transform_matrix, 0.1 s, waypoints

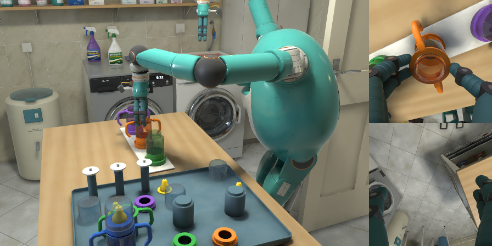R 336 -284 338, 0 0 -100, 0 100 0, 126, tips 0 -75 146, 12 74 147, -12 74 147. L 538 261 113, -1 0 -100, -1 -100 0, 54, tips 0 36 145, 12 -35 146, -12 -35 146. Base. Camera 300 1451 580, 7 -93 -37, -100 -7 0
right matrix: -1.000 0.000 0.003 0.336 0.000 1.000 0.001 -0.284 -0.003 0.001 -1.000 0.338; gripper: 0.126; thumb: 0.000 -0.075 0.146; index: 0.012 0.074 0.147; middle: -0.012 0.074 0.147
left matrix: 1.000 -0.005 -0.006 0.538 -0.005 -1.000 0.003 0.261 -0.006 -0.003 -1.000 0.113; gripper: 0.054; thumb: 0.000 0.036 0.145; index: 0.012 -0.035 0.146; middle: -0.012 -0.035 0.146
base: 0.000 0.000 0.000

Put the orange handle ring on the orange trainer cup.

left matrix: 1.000 0.003 -0.011 0.538 0.003 -1.000 -0.001 0.261 -0.011 0.000 -1.000 0.111; gripper: 0.040; thumb: 0.000 0.024 0.143; index: 0.012 -0.026 0.145; middle: -0.012 -0.026 0.145
